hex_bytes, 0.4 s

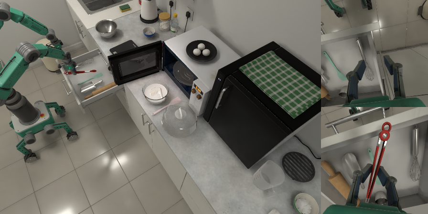R -736 1390 1248, 4 100 7, -8 -7 99, 14. L -885 1365 1457, 7 100 5, -55 0 83, 48. Base. Camera 1531, 0 84 54, 100 0 0

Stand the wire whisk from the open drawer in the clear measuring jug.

7FB47E70B77D7ACB1CFE971A53AAEE7FF837804963800800800
